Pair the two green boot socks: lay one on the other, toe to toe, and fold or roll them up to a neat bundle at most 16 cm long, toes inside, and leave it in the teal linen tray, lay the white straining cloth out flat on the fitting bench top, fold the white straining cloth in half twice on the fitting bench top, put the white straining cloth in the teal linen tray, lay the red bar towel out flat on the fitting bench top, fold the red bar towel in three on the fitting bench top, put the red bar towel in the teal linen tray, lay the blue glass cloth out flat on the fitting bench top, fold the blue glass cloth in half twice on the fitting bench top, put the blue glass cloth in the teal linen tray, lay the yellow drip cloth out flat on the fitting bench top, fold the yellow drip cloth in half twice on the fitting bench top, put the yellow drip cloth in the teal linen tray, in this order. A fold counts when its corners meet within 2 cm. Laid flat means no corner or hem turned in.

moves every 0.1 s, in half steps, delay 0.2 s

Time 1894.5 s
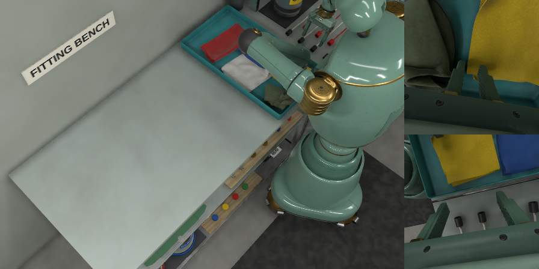C561 R629861570478595477428500569080e714797603 L606889527503600500571498570023e556789499

L505506494
L506504495
L506504495
hold
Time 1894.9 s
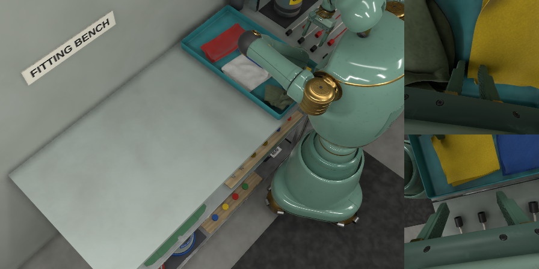C561 R629861570478595477428500569080e714797603 L606892527503600500571498570023e556791499

L504504495
hold
L505504496
hold
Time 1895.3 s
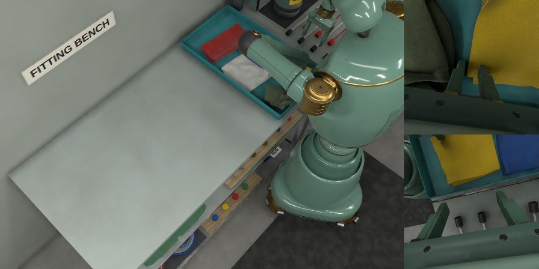C561 R629861570478595477428500569080e714797603 L606892527503600500571498570023e556791500

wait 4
L504500495
L504498495
L505494496
L505492496
L504494495
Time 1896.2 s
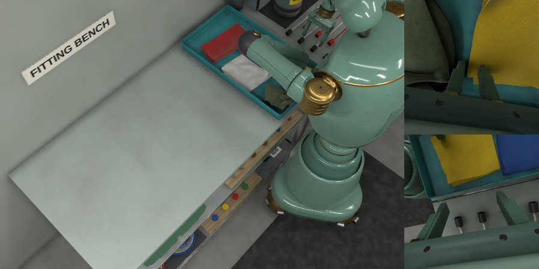C561 R629861570478595477428500569080e714797603 L606892527503600500571498570023e556791499

hold
hold
hold
L508504494505498496500
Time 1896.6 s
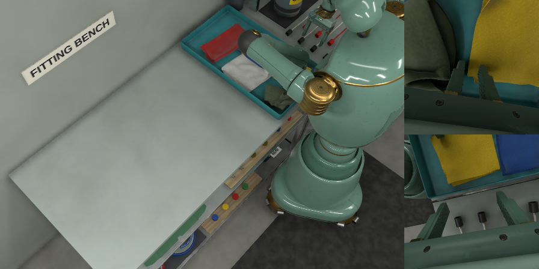C561 R629861569478595477428500569080e714797603 L605890527503600500571498570023e556790499

L510508493511498492500
R503502498 L508510494514498489500
L507510492512498489495
L508506494507496492500
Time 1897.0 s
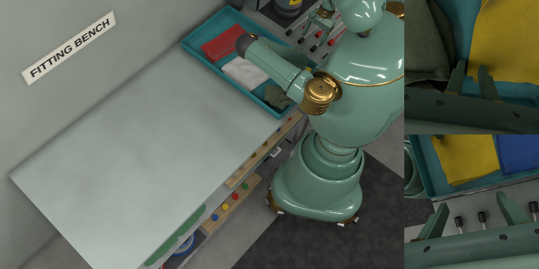C561 R629861570478595477428500569080e714797603 L606891527508600506571490570023e554792497

L509506496
L509504496
L508504494498498501500
hold
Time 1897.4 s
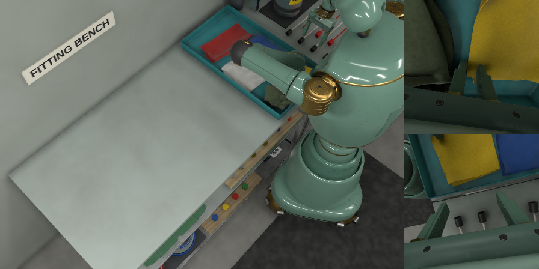C561 R629861570478595477428500569080e714797603 L607892527513599511570483569018e549796493

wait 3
L502502493
hold
hold
L505504494
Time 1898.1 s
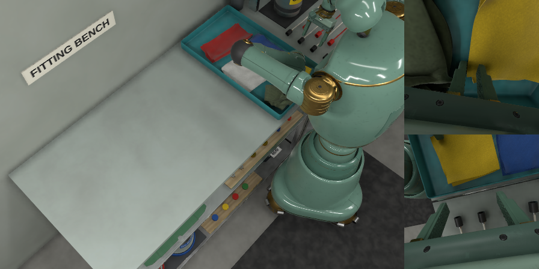C561 R629861570478595477428500569080e714797603 L607892527513599511570483569018e550796493

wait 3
L506504495495498504495
L508504497493498508500
L506502495495498506500
hold
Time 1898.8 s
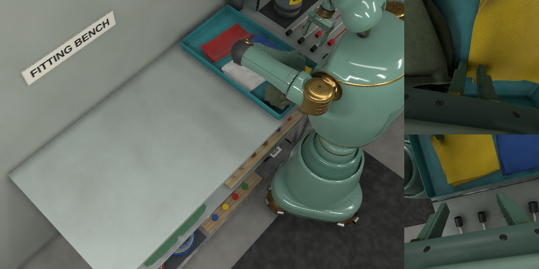C561 R629861570478595477428500569080e714797603 L607892527512599510570485569014e550796494

hold
hold
L505504494498498501504
hold
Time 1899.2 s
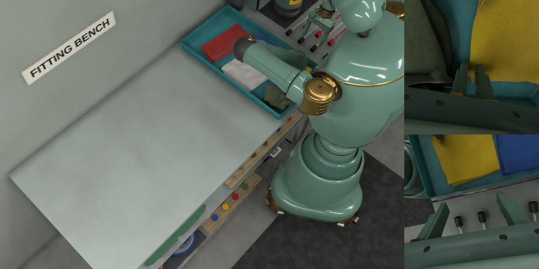C561 R629861570478595477428500569080e714797603 L607892527510599508571487569013e552794495

hold
L505502494498498501497
hold
hold
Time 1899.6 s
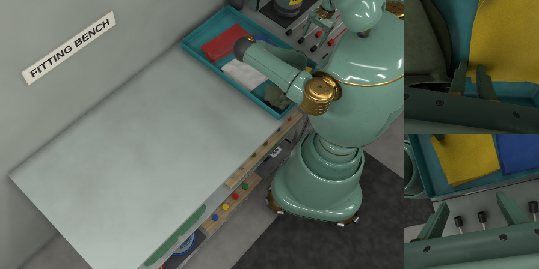C561 R629861570478595477428500569080e714797603 L607892527510599508571488569017e552794495

hold
L505502494497498502500
L505502496492498509500
L504502499485498516500
L504500499480500520500
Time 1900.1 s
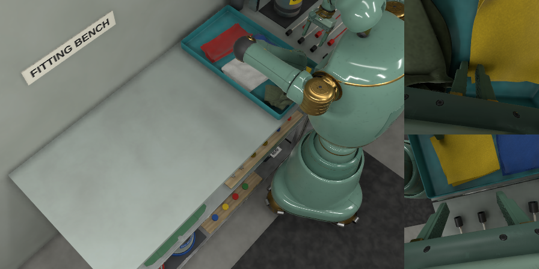C561 R629861570478595477428500569080e714797603 L607892527509599507571489569014e553794496

L503500498478500521500
L503500498480500520500e528514521
L503500498480500520500e520532513
L503502498480500520500e516542511
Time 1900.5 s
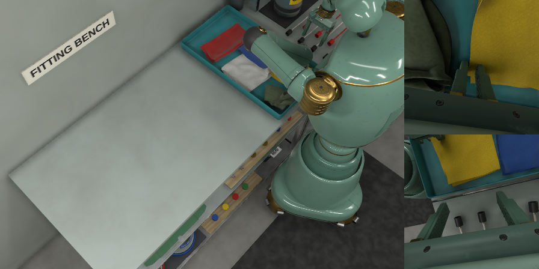C561 R629861570478595477428500569080e714797603 L607892528496600494571507570014e562789504

L503502498482500519500e513546508
L503504498488500514500
hold
hold
